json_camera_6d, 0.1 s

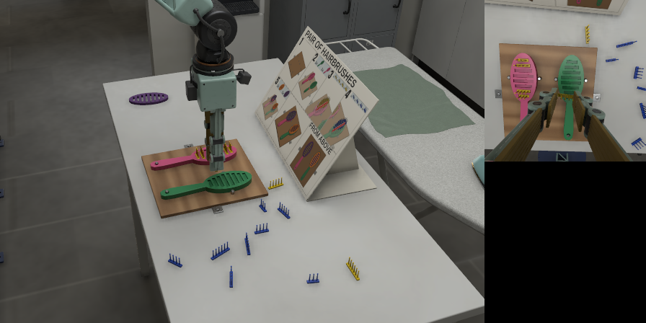R -67 -13 1357, -2 81 59, 23 58 -78, 33. Base. Camera 1779, 1 -80 -60
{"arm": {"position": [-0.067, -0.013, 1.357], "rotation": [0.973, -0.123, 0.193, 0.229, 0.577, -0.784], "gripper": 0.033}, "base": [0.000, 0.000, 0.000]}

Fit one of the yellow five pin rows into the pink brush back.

{"arm": {"position": [-0.080, -0.043, 1.399], "rotation": [0.958, -0.165, 0.235, 0.287, 0.580, -0.762], "gripper": 0.000}, "base": [0.000, 0.000, 0.000]}
